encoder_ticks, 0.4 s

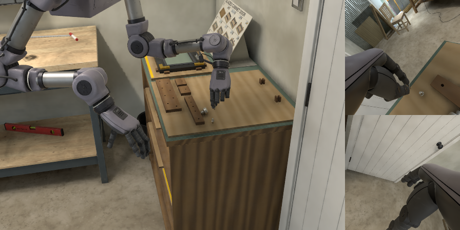R joints -42 14 136 0 -58 8, 254 -319 173, -1 -10 -100, 100 5 -2, 96, tips 15 -12 123, 26 105 124, 5 106 125, -16 106 122, -40 102 103. L joints 4 -6 98 31 -94 -76, 408 135 102, 0 0 -100, -17 99 0, 0, tips 14 -39 125, 21 -55 126, 5 -43 68, -12 -41 60, -27 -39 55. Torso joints 678. Base. Camera 723 -1169 843, -31 81 -51, 94 33 -4
1568,2210,3596,2049,1390,2143,96,15,-12,123,26,105,124,5,106,125,-16,106,122,-40,102,103,2092,1984,3164,2397,975,1185,0,14,-39,125,21,-55,126,5,-43,68,-12,-41,60,-27,-39,55,678,0,0,2048

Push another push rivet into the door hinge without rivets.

1576,2204,3595,2050,1385,2137,96,15,-12,123,26,105,124,5,106,125,-16,106,122,-40,102,103,2097,1986,3162,2399,975,1186,0,17,-45,123,20,-49,124,5,-44,69,-11,-41,60,-27,-39,55,678,20,12,2047
